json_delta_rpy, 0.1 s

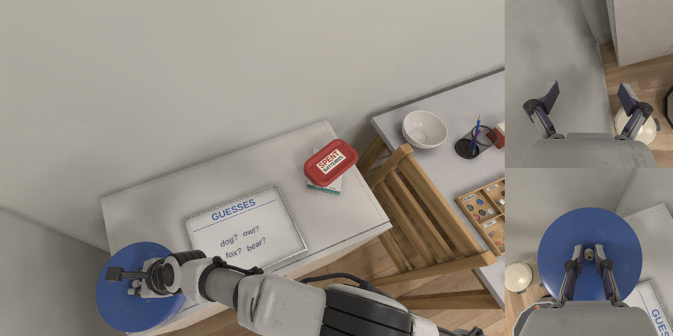R 764 -122 145, 60 29 -75, 44 -90 0, 19. L 600 300 105, 62 -40 -67, -76 -53 -39, 96. Camera 502 -170 865, 17 -41 -90, -92 -39 1

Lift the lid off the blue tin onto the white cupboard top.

{"right": {"grip": 0.00}}
